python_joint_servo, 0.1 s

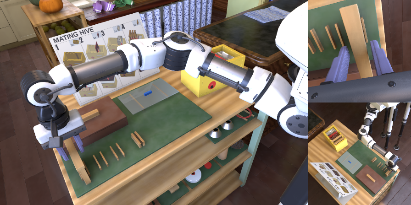R joints -28 107 -93 71 -73 93 -88, 505 552 110, 0 0 -100, -12 99 0, 36. Torso joints 579. Base. Camera 39 479 594, 71 -29 -64, -45 -89 -9
arm.servo_j([-0.487, 1.868, -1.615, 1.239, -1.273, 1.625, -1.535])
arm.gripper.move(0.036)
torso.move(0.579)
base.move(0.000, 0.000, 0.000)

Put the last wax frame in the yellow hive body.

arm.servo_j([-0.488, 1.868, -1.615, 1.239, -1.273, 1.625, -1.534])
arm.gripper.move(0.001)
